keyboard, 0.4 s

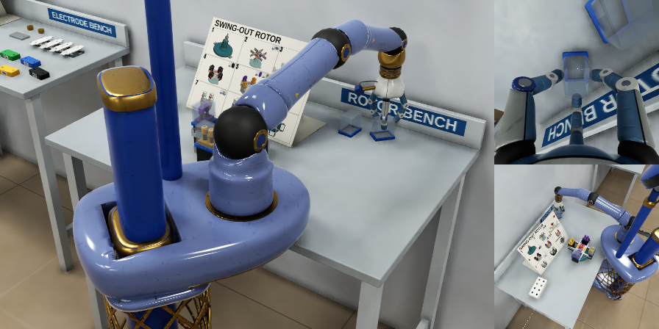R 404 885 1654, 4 100 6, 31 -7 95, 46, tips 0 -31 147, 27 16 147, -27 16 147. Base. Camera 943, 0 53 85, 100 1 0

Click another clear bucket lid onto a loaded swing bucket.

> r7 x19 thumb 0 12 -6 index -18 -10 -9 middle 18 -10 -9
